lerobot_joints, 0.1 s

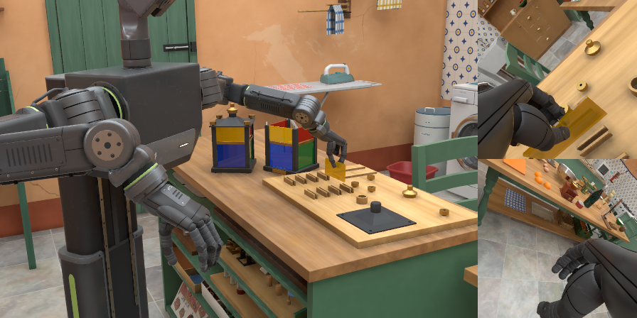R joints 112 96 -107 128 -97 59 -166, 416 -343 226, 0 0 -100, 94 34 0, 40, tips 13 13 104, 18 66 105, 3 66 106, -10 66 102, -23 68 92. L joints 103 121 -115 115 46 -58 60, 297 599 109, 0 0 -100, -63 -78 0, 0, tips 13 -33 104, 20 -45 105, 6 -45 105, -9 -35 47, -18 -35 43. Torso joints 786. Base. Camera 848 -928 572, -49 83 -26, 87 50 -3
{"right_j1.pos": 112.4, "right_j2.pos": 96.3, "right_j3.pos": -107.4, "right_j4.pos": 128.2, "right_j5.pos": -97.4, "right_j6.pos": 59.2, "right_j7.pos": -165.8, "right_grip.pos": 50, "right_thumb_x.pos": 12.6, "right_thumb_y.pos": 13.0, "right_thumb_z.pos": 104.2, "right_index_x.pos": 17.6, "right_index_y.pos": 65.7, "right_index_z.pos": 105.4, "right_middle_x.pos": 3.4, "right_middle_y.pos": 66.0, "right_middle_z.pos": 105.8, "right_ring_x.pos": -10.4, "right_ring_y.pos": 66.1, "right_ring_z.pos": 102.3, "right_little_x.pos": -23.2, "right_little_y.pos": 67.8, "right_little_z.pos": 91.9, "left_j1.pos": 102.8, "left_j2.pos": 120.7, "left_j3.pos": -115.5, "left_j4.pos": 115.0, "left_j5.pos": 45.9, "left_j6.pos": -57.6, "left_j7.pos": 60.0, "left_grip.pos": 0, "left_thumb_x.pos": 12.7, "left_thumb_y.pos": -33.0, "left_thumb_z.pos": 103.8, "left_index_x.pos": 19.9, "left_index_y.pos": -45.3, "left_index_z.pos": 105.0, "left_middle_x.pos": 5.6, "left_middle_y.pos": -45.2, "left_middle_z.pos": 105.2, "left_ring_x.pos": -8.8, "left_ring_y.pos": -35.3, "left_ring_z.pos": 46.8, "left_little_x.pos": -18.4, "left_little_y.pos": -35.1, "left_little_z.pos": 42.5, "t1.pos": 785.9, "forward.pos": 0.0, "left.pos": 0.0, "turn_left.pos": 0.0}

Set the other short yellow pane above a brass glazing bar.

{"right_j1.pos": 112.4, "right_j2.pos": 96.3, "right_j3.pos": -107.5, "right_j4.pos": 128.2, "right_j5.pos": -97.5, "right_j6.pos": 59.1, "right_j7.pos": -165.8, "right_grip.pos": 50, "right_thumb_x.pos": 12.7, "right_thumb_y.pos": 13.0, "right_thumb_z.pos": 104.1, "right_index_x.pos": 17.6, "right_index_y.pos": 65.9, "right_index_z.pos": 105.3, "right_middle_x.pos": 3.4, "right_middle_y.pos": 65.9, "right_middle_z.pos": 105.8, "right_ring_x.pos": -10.5, "right_ring_y.pos": 66.8, "right_ring_z.pos": 102.2, "right_little_x.pos": -23.0, "right_little_y.pos": 67.5, "right_little_z.pos": 91.9, "left_j1.pos": 102.6, "left_j2.pos": 123.2, "left_j3.pos": -107.0, "left_j4.pos": 108.7, "left_j5.pos": 53.6, "left_j6.pos": -60.1, "left_j7.pos": 49.7, "left_grip.pos": 1, "left_thumb_x.pos": 13.6, "left_thumb_y.pos": -43.5, "left_thumb_z.pos": 99.6, "left_index_x.pos": 18.4, "left_index_y.pos": -40.8, "left_index_z.pos": 103.8, "left_middle_x.pos": 5.0, "left_middle_y.pos": -39.5, "left_middle_z.pos": 102.5, "left_ring_x.pos": -8.5, "left_ring_y.pos": -35.1, "left_ring_z.pos": 47.0, "left_little_x.pos": -18.1, "left_little_y.pos": -35.1, "left_little_z.pos": 42.4, "t1.pos": 786.7, "forward.pos": -0.1, "left.pos": 0.0, "turn_left.pos": 0.0}
